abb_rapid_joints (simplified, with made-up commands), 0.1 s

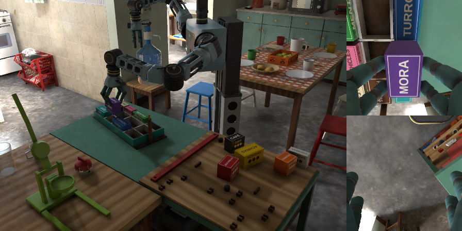R joints -14 129 30 119 -52 82 131, 385 -261 304, 0 0 -100, 0 100 0, 112, tips 19 -66 131, 19 66 131, -19 66 131, -19 -66 131. L joints 68 42 -60 88 -111 98 69, 552 225 150, 11 -2 -99, 86 50 8, 38, tips 18 26 130, 19 -28 131, -19 -28 131, -19 27 131. Torso joints 732. Base. Camera 505 1680 779, -15 -88 -45, -98 18 -2
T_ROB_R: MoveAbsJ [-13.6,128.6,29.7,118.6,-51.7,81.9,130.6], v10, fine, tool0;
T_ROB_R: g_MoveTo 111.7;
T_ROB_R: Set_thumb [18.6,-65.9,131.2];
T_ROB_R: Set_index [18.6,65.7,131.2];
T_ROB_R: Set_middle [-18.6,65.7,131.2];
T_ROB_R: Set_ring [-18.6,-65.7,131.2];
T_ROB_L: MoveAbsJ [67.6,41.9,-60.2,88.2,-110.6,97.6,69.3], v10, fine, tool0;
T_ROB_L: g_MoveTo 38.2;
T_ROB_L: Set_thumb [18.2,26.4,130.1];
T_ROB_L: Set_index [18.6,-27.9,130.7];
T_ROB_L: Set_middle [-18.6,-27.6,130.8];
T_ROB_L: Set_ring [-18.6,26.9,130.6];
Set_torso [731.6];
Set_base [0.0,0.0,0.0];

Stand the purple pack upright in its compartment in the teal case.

T_ROB_R: MoveAbsJ [-13.5,128.6,29.7,118.6,-51.6,82.0,130.7], v10, fine, tool0;
T_ROB_L: MoveAbsJ [66.1,38.7,-62.0,84.8,-113.3,93.5,68.3], v200, fine, tool0;
T_ROB_L: g_MoveTo 23.7;
T_ROB_L: Set_thumb [18.2,11.0,125.3];
T_ROB_L: Set_index [18.6,-2.5,122.1];
T_ROB_L: Set_middle [-18.6,-2.2,122.2];
T_ROB_L: Set_ring [-18.6,2.2,122.2];
